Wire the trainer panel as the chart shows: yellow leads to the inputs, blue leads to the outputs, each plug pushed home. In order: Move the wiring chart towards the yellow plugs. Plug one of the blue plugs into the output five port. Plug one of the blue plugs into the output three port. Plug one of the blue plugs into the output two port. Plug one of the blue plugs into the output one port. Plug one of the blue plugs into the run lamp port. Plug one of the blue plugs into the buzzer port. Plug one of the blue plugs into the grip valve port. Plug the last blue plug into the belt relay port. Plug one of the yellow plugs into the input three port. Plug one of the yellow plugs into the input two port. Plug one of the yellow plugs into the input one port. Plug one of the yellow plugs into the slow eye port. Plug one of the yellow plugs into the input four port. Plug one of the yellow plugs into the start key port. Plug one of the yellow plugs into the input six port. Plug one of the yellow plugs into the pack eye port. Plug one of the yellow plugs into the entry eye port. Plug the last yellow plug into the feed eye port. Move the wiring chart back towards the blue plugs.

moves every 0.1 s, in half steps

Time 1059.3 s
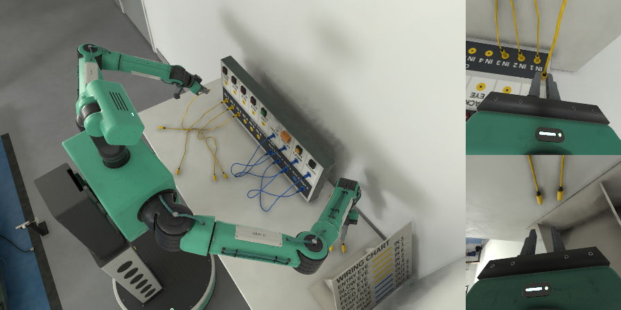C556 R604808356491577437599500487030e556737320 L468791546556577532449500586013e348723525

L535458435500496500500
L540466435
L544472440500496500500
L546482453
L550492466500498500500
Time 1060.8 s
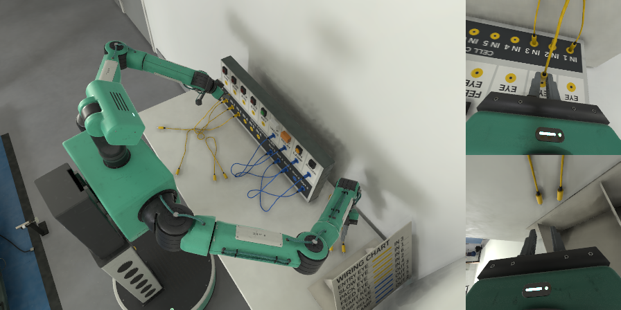C556 R604808356491577437599500487030e556737320 L494786533554577535446500584013e375723529

hold
hold
hold
hold
L497498501
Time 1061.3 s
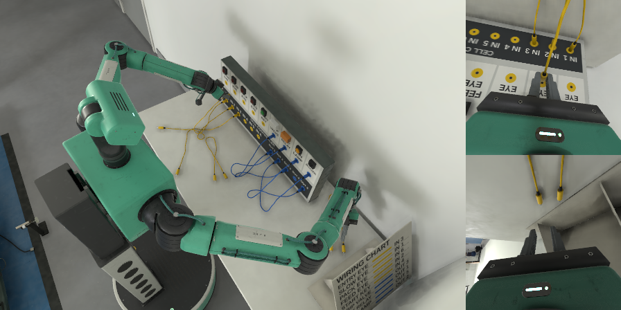C556 R604808356491577437599500487030e556737320 L494786533554577535446500584013e375723529

hold
hold
hold
hold
hold
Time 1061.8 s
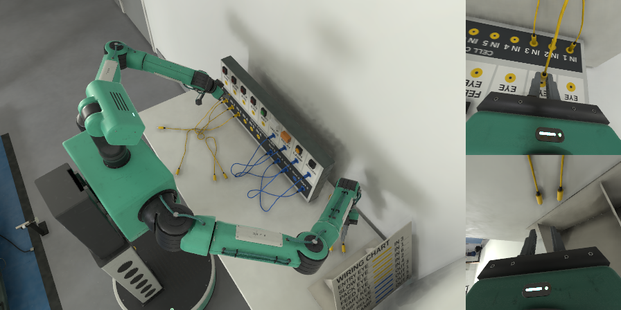C556 R604808356491577437599500487030e556737320 L494786533554577535446500584013e375723529

hold
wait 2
L500498500
L502500504
L503500506
L505500507
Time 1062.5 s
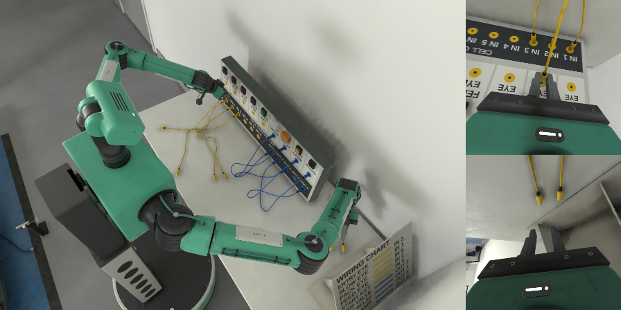C556 R604808356491577437599500487030e556737320 L495786534554577534446500584013e375723529

L506498506
L506498506
L506498506
L507498504
L507498504
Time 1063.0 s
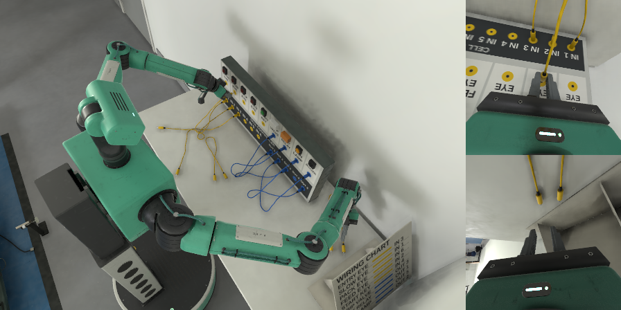C556 R604808356491577437599500487030e556737320 L497787536554577534446500584013e377723529

L505498503
L503498502
L502498501
L502498501
L502498501
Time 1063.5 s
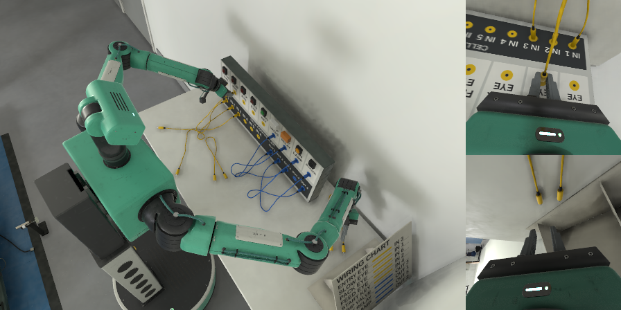C556 R604808356491577437599500487030e556737320 L498787537554577535446500584013e378723529

L501498503
L501498503
L502498504
L505498503
L505498503
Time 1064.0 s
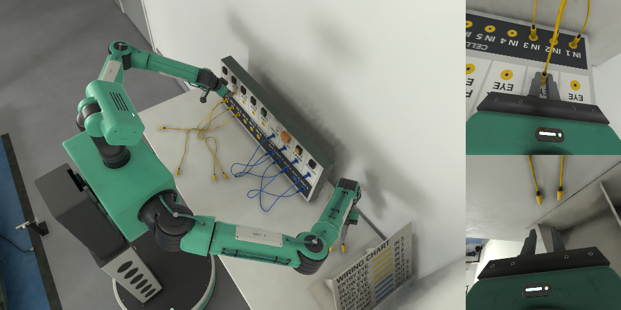C556 R604808356491577437599500487030e556737320 L499787537554577534446500584013e379723529

L504498505
L506498506
L506498506
L506498506
L508498507
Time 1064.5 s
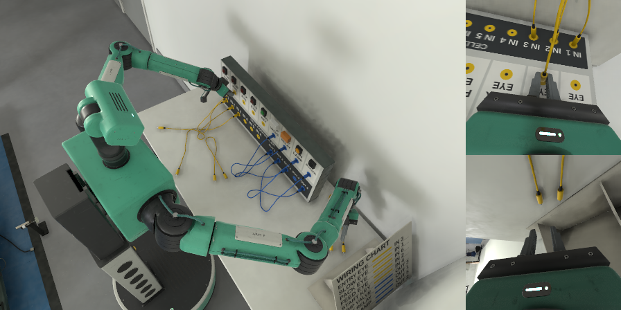C556 R604808356491577437599500487030e556737320 L500786537554577534446500584013e380723529

L509498508
L509498508
L509498505
L509498505
L510498506
